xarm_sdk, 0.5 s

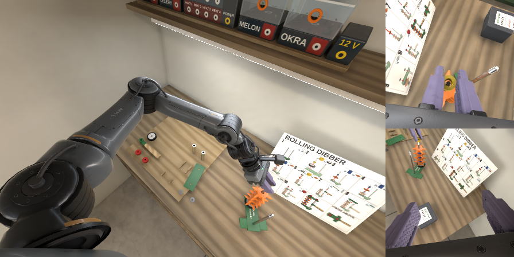R 542 -398 553, 30 66 -69, 94 -10 32, 94. L 538 75 247, 32 -63 -70, -89 -45 0, 21. Base. Camera 200 63 838, 32 52 -79, 85 -53 0
right.set_servo_cartesian([542.1, -397.9, 553.0, 155.2, -40.8, 100.8])
right.set_gripper_position(850)
left.set_servo_cartesian([537.7, 75.3, 246.9, 180.0, -45.3, -63.2])
left.set_gripper_position(186)
base.move(0.0, 0.0, 0.0)

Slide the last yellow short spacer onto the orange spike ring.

right.set_servo_cartesian([542.1, -397.9, 553.1, 155.2, -40.8, 100.8])
left.set_servo_cartesian([536.6, 74.9, 221.2, 180.0, -45.2, -63.2])
left.set_gripper_position(84)
base.move(0.0, -0.1, 0.0)
